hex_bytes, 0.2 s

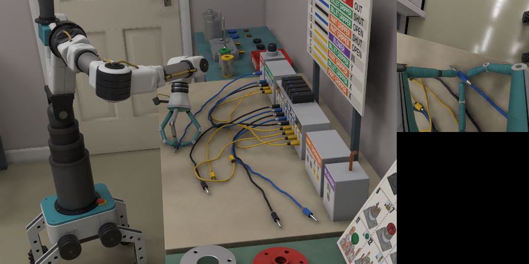R -129 889 1632, -10 84 -53, 16 54 83, 23, tips 0 -19 168, 17 6 166, -16 7 166. Base. Camera 877, -3 45 89, 100 6 0

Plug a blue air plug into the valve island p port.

80180A800800800800DA780080080080781280580380D805800800800
